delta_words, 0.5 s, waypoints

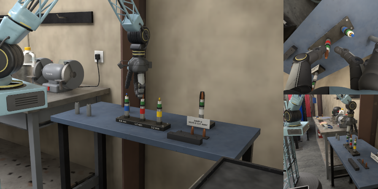R -14 292 1428, 0 100 0, -26 0 97, 22, tips 0 -25 176, 30 125 157, 0 21 178, -30 122 159. Camera 449, 0 20 98, 100 0 0

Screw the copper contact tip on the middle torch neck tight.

R right 38 up 1 near 21 tipaway 0 close 2t500503499m500500500r500503497
